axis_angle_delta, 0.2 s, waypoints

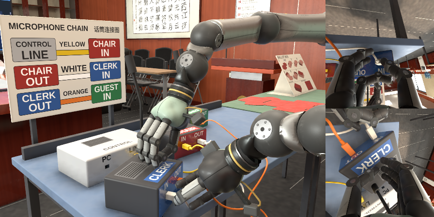R 815 -39 876, 46 18 -87, 78 37 49, 3, tips 0 -10 144, 23 10 147, 0 10 147, -23 10 147. L 781 59 825, 47 -53 -71, 82 56 12, 22, tips 0 10 145, 23 -22 147, 0 -29 147, -23 19 112. Base. Camera 977 561 1135, -28 -93 -22, -96 29 0

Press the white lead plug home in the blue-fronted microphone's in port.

right position: -0.2 0.2 -1.0; rotation: -0.23 0.90 0.37 0.5; gripper: 1.8; thumb: 0.0 -1.6 0.5; index: 0.0 0.0 0.0; ring: 0.0 0.0 0.0
left position: 0.1 0.0 -0.1; gripper: 0.0; thumb: 0.0 -1.5 -0.9; index: 0.0 -0.1 0.0; middle: 0.0 0.9 0.1; ring: 0.0 -0.1 0.0
base: 0.0 0.0 0.0
